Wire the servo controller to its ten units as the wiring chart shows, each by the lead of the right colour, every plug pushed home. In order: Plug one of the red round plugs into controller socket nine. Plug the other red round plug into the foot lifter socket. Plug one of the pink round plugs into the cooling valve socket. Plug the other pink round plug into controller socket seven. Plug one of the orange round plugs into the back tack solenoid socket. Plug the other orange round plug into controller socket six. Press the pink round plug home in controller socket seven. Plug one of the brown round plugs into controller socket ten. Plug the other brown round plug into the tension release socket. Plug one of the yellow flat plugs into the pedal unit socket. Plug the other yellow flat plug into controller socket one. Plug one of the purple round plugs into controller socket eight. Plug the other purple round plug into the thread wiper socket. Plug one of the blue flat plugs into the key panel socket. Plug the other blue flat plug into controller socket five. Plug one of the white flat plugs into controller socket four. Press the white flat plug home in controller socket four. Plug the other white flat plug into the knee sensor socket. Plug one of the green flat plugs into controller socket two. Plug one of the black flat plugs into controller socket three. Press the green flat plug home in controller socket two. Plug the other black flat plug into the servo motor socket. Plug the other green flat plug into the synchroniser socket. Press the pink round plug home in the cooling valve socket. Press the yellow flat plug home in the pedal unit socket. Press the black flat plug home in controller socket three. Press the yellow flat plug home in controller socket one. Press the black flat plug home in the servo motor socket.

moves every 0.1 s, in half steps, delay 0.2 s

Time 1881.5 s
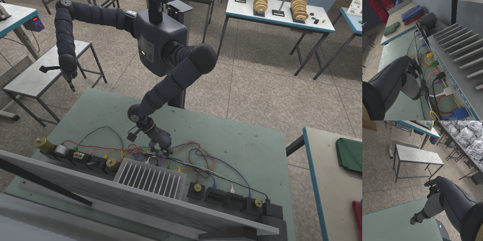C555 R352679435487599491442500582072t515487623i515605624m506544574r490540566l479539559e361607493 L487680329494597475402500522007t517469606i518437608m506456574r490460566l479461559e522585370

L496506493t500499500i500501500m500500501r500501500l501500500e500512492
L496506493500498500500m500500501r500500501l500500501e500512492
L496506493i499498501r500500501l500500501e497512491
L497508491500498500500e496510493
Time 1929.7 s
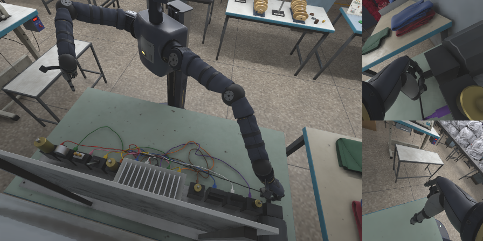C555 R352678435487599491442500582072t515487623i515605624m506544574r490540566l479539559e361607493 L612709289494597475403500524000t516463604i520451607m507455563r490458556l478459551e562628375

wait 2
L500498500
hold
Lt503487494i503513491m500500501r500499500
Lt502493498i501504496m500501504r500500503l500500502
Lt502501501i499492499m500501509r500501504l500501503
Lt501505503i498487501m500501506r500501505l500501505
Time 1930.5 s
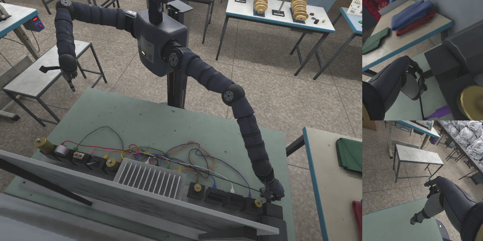C555 R352679435487599491442500582072t515487623i515605624m506544574r490540566l479539559e361607493 L612709289494597475403500524000t516463605i519451607m507456564r490458557l478459552e562628375

Lt501506503i498488501l500501503
Lm500500502
Lt501501499i500498500r500500502l500500502
Li500501500m499500504r500500502
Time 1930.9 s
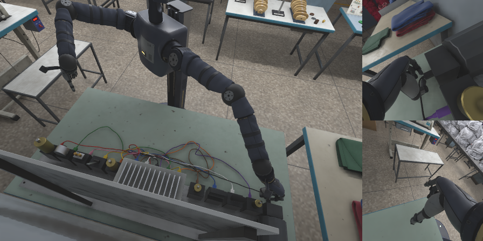C555 R352679435487599491442500582072t515487623i515605624m506544574r490540566l479539559e361607493 L612708289494597475403500524008t517469608i518437608m507457571r490459562l478460556e562628375

Lt500499499m499500502r500500502
Lm500500502r500500502l501500501
L499498501
L499490499r500501501
L500482500r500501501l500501501
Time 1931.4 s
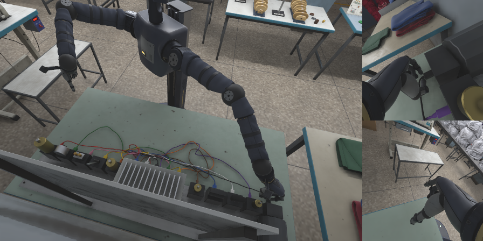C555 R352679435487599491442500582072t515487623i515605624m506544574r490540566l479539559e361607493 L612709289493597475403500524006t518468606i518437608m506457574r490459565l479460558e562628375

L501480501
L503474503
L503464509
L501462516500498500500
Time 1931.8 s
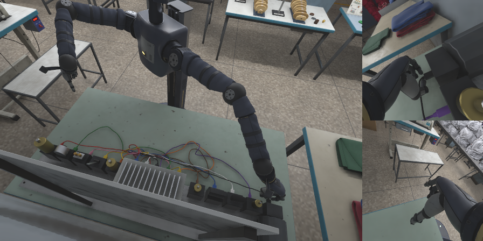C555 R352679435487599491442500582072t515487623i515605624m506544574r490540566l479539559e361607493 L612705289494597475403500524007t517469607i518438608m506457574r490460566l479461559e563625375

L506462523
L507464527500498500500
L508468528
L506476525
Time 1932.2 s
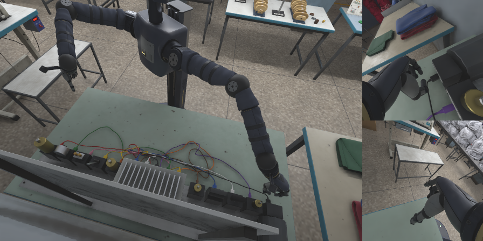C555 R352679435487599491442500582072t515487623i515605624m506544574r490540566l479539559e361607493 L613697293494597475403500523006t517468606i518438608m506457574r490460566l479461559e564616379

L503484520
L501492513
hold
hold
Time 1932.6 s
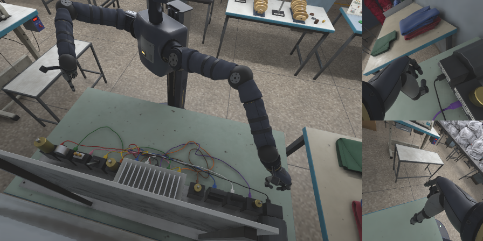C555 R352679435487599491442500582072t515487623i515605624m506544574r490540566l479539559e361607493 L614693297494597474403500522006t517468606i518438608m506457574r490460566l479461559e565610381

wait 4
L497498500
hold
hold
hold
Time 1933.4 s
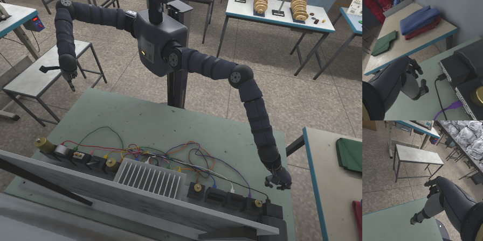C555 R352679435487599491442500582072t515487623i515605624m506544574r490540566l479539559e361607493 L613693297494597475403500522006t517468606i518438608m506457574r490460566l479461559e565609382

hold
Le513510510
Le521516516
L500500500e521518516
R500498500 Le520516514
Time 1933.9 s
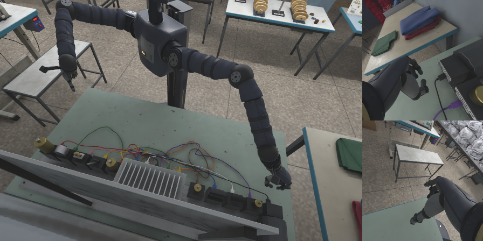C555 R352679435487599491442500582072t515487623i515605624m506544574r490540566l479539559e361607493 L613693297494597475403500522006t517468606i518438608m506457574r490460566l479461559e567611383

Le518518513
L500500500e517518514
Le517520514
Le515520513
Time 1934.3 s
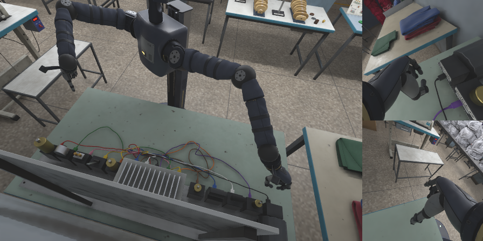C555 R352679435487599491442500582072t515487623i515605624m506544574r490540566l479539559e361607493 L614693297494597475403500522006t517468606i518438608m506457574r490460566l479461559e571615387

Le515522513
Le515524513
Le513522513
Le511524511
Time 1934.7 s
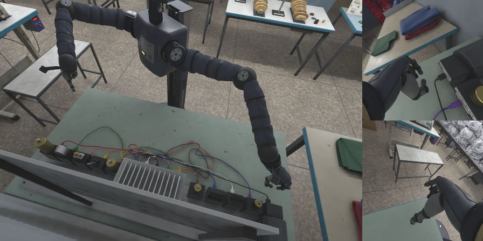C555 R352679435487599491442500582072t515487623i515605624m506544574r490540566l479539559e361607493 L614693297494597475403500522006t517468606i518438608m506457574r490460566l479461559e574619389

Le511526511
Le511528511
L499498501t500504500i500496500e510524510
L500490508t499511501i499488500
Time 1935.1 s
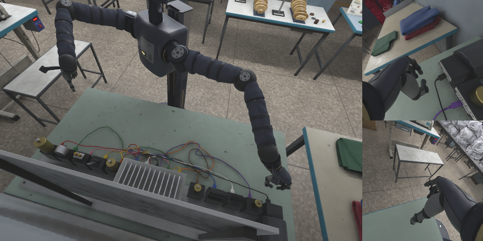C555 R352679435487599491442500582072t515487623i515605624m506544574r490540566l479539559e361607493 L614693297494597475403500522006t517468606i518438608m506457574r490460566l479461559e577625392

L503480517t497517505i497480506
L504468527t498517512i498477516
L503460537t499522516i499475515
L501450547t499525510i500481507
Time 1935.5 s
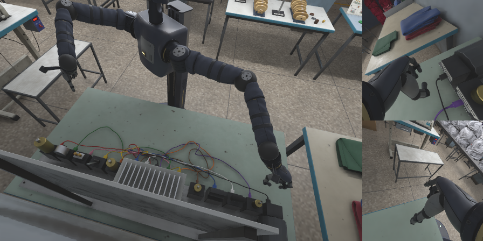C555 R352679435487599491442500582072t515487623i515605624m506544574r490540566l479539559e361607493 L614691300494597475403500522029t516482610i516421613m506457574r490460566l479461559e579624397

L497446554t501519504
L493448561t500510500i500494499
L487454566t500504499
L484462569e518476572
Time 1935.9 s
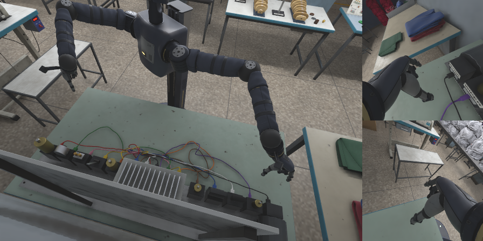C555 R352679435487599491442500582072t515487623i515605624m506544574r490540566l479539559e361607493 L614680310495597475403500522068t515510624i515397624m506457574r490460566l479461559e584617409

L485466571e514480574
L487466572e509478572
L487466572e504476572
L484464572e501476572
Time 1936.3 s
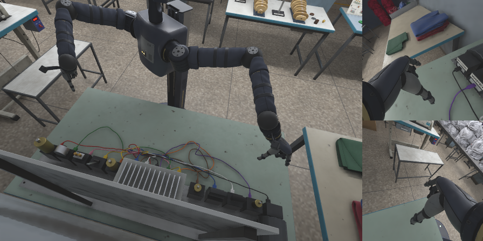C555 R352679435487599491442500582072t515487623i515605624m506544574r490540566l479539559e361607493 L611672325495596474403501522072t515512623i515394624m506457574r490460566l479461559e587612425

L484466569e500488571
L488474554e508532559
L493484538e520600540
L496488530e520644523
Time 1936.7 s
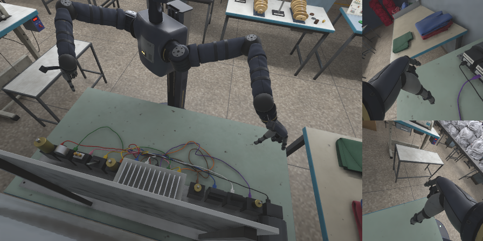C555 R352679435487599491442500582072t515487623i515605624m506544574r490540566l479539559e361607493 L607664340495597474402501522072t515512623i515394624m506457574r490460566l479461559e588611440

Re499502501 L497490525e508630506
L497492520e500592497
L497494511e499546496
Le499518496
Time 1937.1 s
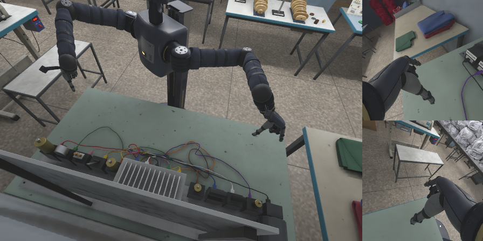C555 R352678435487599491442500582072t515487623i515605624m506544574r490540566l479539559e361607493 L607661346494596474403500522072t515512623i515394624m506457574r490460566l479461559e590636443

hold
hold
L500500500
hold
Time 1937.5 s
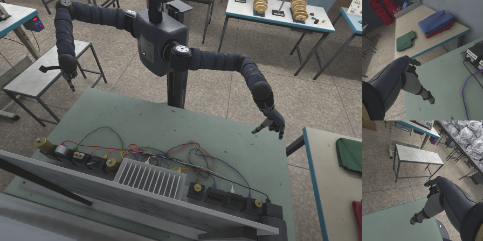C555 R352679435487599491442500582072t515487623i515605624m506544574r490540566l479539559e361607493 L606661347494597475403500522072t515512623i515394624m506457574r490460566l479461559e590639443

hold
hold
hold
hold
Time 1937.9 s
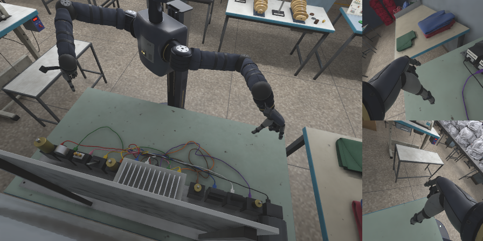C555 R352679435487599491442500582072t515487623i515605624m506544574r490540566l479539559e361607493 L606661347494597475403500522072t515512623i515394624m506457574r490460566l479461559e590639443

hold
hold
hold
hold
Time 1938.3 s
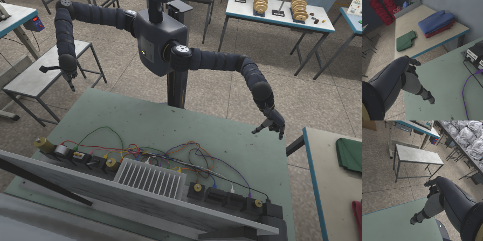C555 R352679435487599491442500582072t515487623i515605624m506544574r490540566l479539559e361607493 L606661347494597475403500522072t515512623i515394624m506457574r490460566l479461559e590639443

hold
hold
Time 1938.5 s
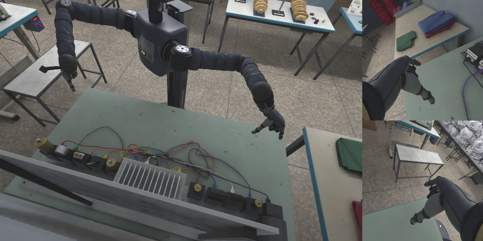C555 R352679435487599491442500582072t515487623i515605624m506544574r490540566l479539559e361607493 L606661347494597475403500522072t515512623i515394624m506457574r490460566l479461559e590639443

hold
hold
hold
hold
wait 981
done
